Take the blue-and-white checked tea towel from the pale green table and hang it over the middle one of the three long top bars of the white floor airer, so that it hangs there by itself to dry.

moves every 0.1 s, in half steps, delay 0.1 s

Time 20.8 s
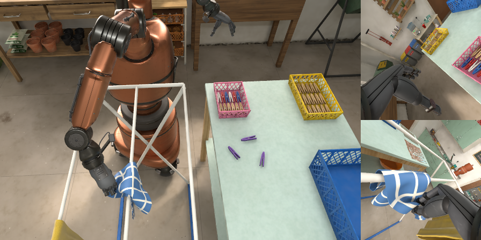C552 R442707340501600499557499418000t512529606i518541605m503542606r490538603e451609410 L547684522500600499400500496081t513510603i518411604m503411605r489410602e472580529

R504554502501500501500
R504542502
R503530500
R501520501
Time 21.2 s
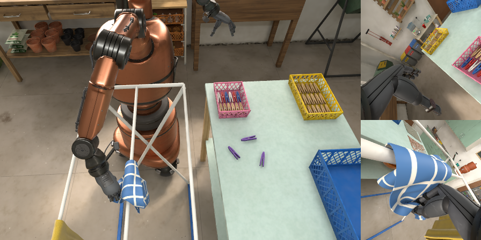C552 R443718340500600500557500418000t512529606i518541605m503542606r490538603e450618407 L547684522500600499400500496081t513510603i518411604m503411605r489410602e472580529

R501508501
hold
R500500500
hold
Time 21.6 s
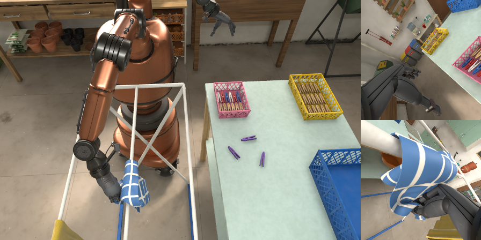C552 R443720340500600500557500418000t512529606i518541605m503542606r490538603e450619406 L547684522500600499400500496081t513510603i518411604m503411605r489410602e472580529

hold
hold
hold
hold
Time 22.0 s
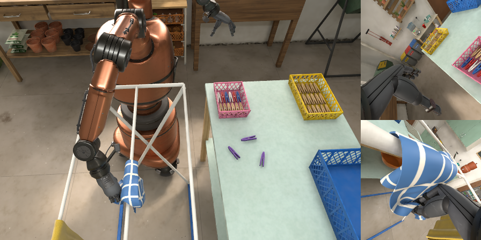C552 R443720340500600500557500418000t512529606i518541605m503542606r490538603e450620406 L547684522500600499400500496081t513510603i518411604m503411605r489410602e472580529

hold
hold
hold
hold
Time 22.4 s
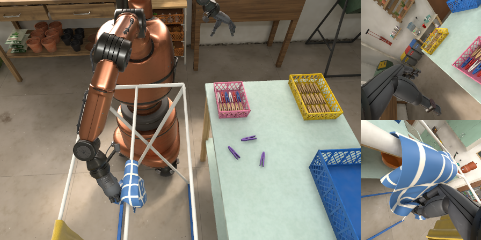C552 R443720340500600500557500418000t512529606i518541605m503542606r490538603e450620406 L547684522500600499400500496081t513510603i518411604m503411605r489410602e472580529

hold
hold
hold
hold
